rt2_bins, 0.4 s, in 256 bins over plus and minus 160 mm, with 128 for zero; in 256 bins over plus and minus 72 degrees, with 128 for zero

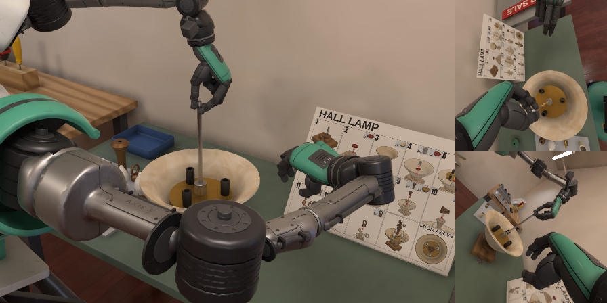R 491 -340 993, 35 47 -81, 0 87 50, 28, tips 15 25 124, 24 68 125, 6 69 125, -10 40 66, -21 39 60. L 492 -68 1074, -27 33 -91, -59 69 42, 1, tips 18 -38 124, 24 -56 126, 6 -53 125, -10 -40 58, -21 -41 53. Base. Camera -200 -813 1504, 64 61 -47, 69 -72 1

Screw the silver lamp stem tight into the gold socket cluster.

0 128 128 128 128 128 128 179 128 128 128 128 128 128 128 128 128 128 128 128 128 128 128 127 128 128 128 129 44 255 128 128 128 128 128 128 128 128 128 128 127 127 128 127 127 128 128 128
